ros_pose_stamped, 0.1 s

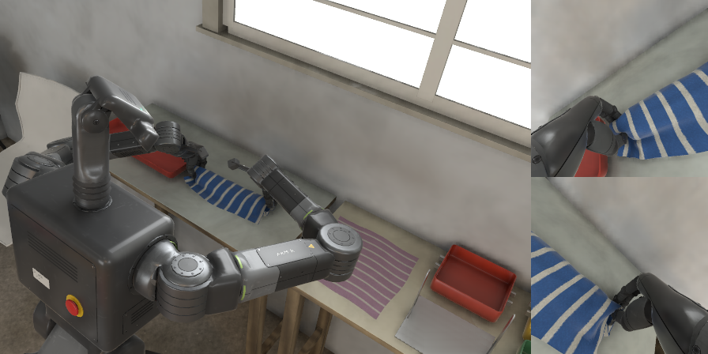R 574 -77 799, 0 0 -100, 99 16 0, 0, tips 16 38 124, 24 51 125, 6 51 125, -10 41 61, -21 40 55. L 531 181 799, 0 0 -100, -99 -15 0, 3, tips 16 -38 123, 24 -57 125, 7 -54 124, -10 -43 56, -22 -42 51. Base. Camera -319 -608 1757, 65 41 -64, 58 -81 7
right_pose: {position: {x: 0.5739, y: -0.0773, z: 0.7985}, orientation: {x: -0.647, y: -0.763, z: -0.001, w: 0.000}}
right_gripper: {position: 0.0000}
right_thumb: {thumb_x: 0.0156, thumb_y: 0.0383, thumb_z: 0.1238}
right_index: {index_x: 0.0238, index_y: 0.0512, index_z: 0.1255}
right_middle: {middle_x: 0.0060, middle_y: 0.0513, middle_z: 0.1247}
right_ring: {ring_x: -0.0095, ring_y: 0.0411, ring_z: 0.0609}
right_little: {little_x: -0.0212, little_y: 0.0403, little_z: 0.0553}
left_pose: {position: {x: 0.5311, y: 0.1812, z: 0.7988}, orientation: {x: 0.757, y: -0.653, z: 0.000, w: 0.000}}
left_gripper: {position: 0.0026}
left_thumb: {thumb_x: 0.0156, thumb_y: -0.0379, thumb_z: 0.1231}
left_index: {index_x: 0.0236, index_y: -0.0568, index_z: 0.1245}
left_middle: {middle_x: 0.0066, middle_y: -0.0542, middle_z: 0.1245}
left_ring: {ring_x: -0.0097, ring_y: -0.0425, ring_z: 0.0559}
left_little: {little_x: -0.0218, little_y: -0.0418, little_z: 0.0509}
base: {forward: 0.0000, left: 0.0000, turn_left: 0.000}

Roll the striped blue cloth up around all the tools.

right_pose: {position: {x: 0.5737, y: -0.0792, z: 0.7998}, orientation: {x: -0.647, y: -0.763, z: -0.001, w: 0.001}}
right_gripper: {position: 0.0201}
right_thumb: {thumb_x: 0.0146, thumb_y: 0.0290, thumb_z: 0.1248}
right_index: {index_x: 0.0243, index_y: 0.0661, index_z: 0.1265}
right_middle: {middle_x: 0.0060, middle_y: 0.0647, middle_z: 0.1257}
right_ring: {ring_x: -0.0096, ring_y: 0.0414, ring_z: 0.0628}
right_little: {little_x: -0.0212, little_y: 0.0389, little_z: 0.0576}
left_pose: {position: {x: 0.5311, y: 0.1812, z: 0.7983}, orientation: {x: 0.757, y: -0.653, z: 0.000, w: 0.000}}
left_gripper: {position: 0.0000}
left_thumb: {thumb_x: 0.0156, thumb_y: -0.0420, thumb_z: 0.1220}
left_index: {index_x: 0.0226, index_y: -0.0548, index_z: 0.1239}
left_middle: {middle_x: 0.0064, middle_y: -0.0518, middle_z: 0.1235}
left_ring: {ring_x: -0.0107, ring_y: -0.0424, ring_z: 0.0555}
left_little: {little_x: -0.0211, little_y: -0.0411, little_z: 0.0513}
base: {forward: 0.0000, left: -0.0001, turn_left: 0.000}
